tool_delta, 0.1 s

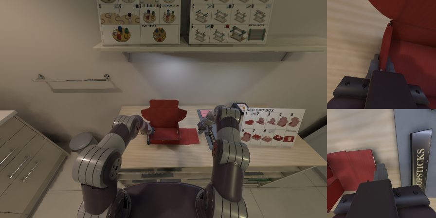R 305 771 523, -12 99 9, 99 12 -1, 0. L -117 776 522, 1 90 44, 100 0 -1, 18. Base. Camera 801, 0 69 72, 100 0 0

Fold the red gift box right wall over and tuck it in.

R502494515507504501500 L498500507500502500500 B500500500
